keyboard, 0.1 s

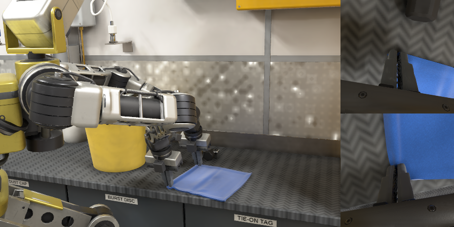R -26 543 1220, 13 95 28, 90 0 -43, 4. L 86 542 1395, 14 95 28, 90 -1 -43, 4. Camera 561, -1 24 97, 100 4 0

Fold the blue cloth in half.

R> d4 r15 s2 e1 L> d4 r15 s3 e2 l1 x1
